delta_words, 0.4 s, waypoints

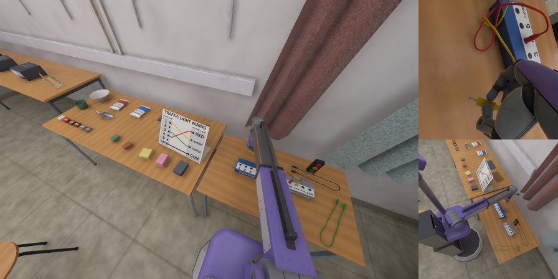R 318 861 679, -21 93 31, 14 35 -93, 0, tips 17 37 104, 19 57 103, 7 34 79, -8 30 71, -17 31 64. Base. Head 23 49. Camera 926, 0 75 66, 100 0 0

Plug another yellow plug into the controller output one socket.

R right 10 down 45 near 10 tipnear 3 ccw 13 tipright 22 open 1t500502498i500497499m500500501r500500499l501500501 B501500500 E500500
